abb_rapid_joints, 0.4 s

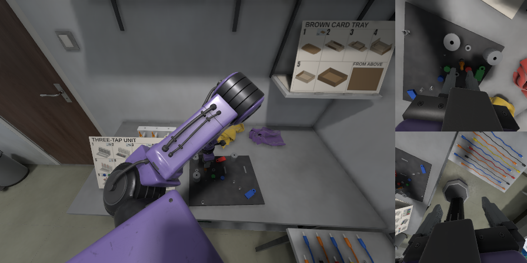R joints 168 33 40 112 -3 -99 76, 392 -162 492, 0 0 -100, 0 -100 0, 94. L joints 122 -6 -25 115 77 -30 86, 391 377 105, 0 0 -100, 41 91 0, 26. Torso joints 824. Base. Head 53 45. Camera 99 64 782, 42 56 -71, 80 -60 0
T_ROB_R: MoveAbsJ [167.9,33.2,40.2,112.1,-3.2,-98.6,75.5], vmax, fine, tool0;
T_ROB_R: g_MoveTo 94.0;
T_ROB_L: MoveAbsJ [121.8,-5.6,-25.5,115.5,76.9,-30.0,86.3], vmax, fine, tool0;
T_ROB_L: g_MoveTo 26.1;
Set_torso [824.1];
Set_base [0.0,0.0,0.0];
Set_head [53.2,45.3];

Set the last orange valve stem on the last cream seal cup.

T_ROB_R: MoveAbsJ [167.9,33.3,40.1,112.2,-3.3,-98.5,75.5], vmax, fine, tool0;
T_ROB_L: MoveAbsJ [116.1,-2.5,-23.6,111.5,79.9,-26.7,82.2], vmax, fine, tool0;
Set_base [0.1,-0.1,0.0];
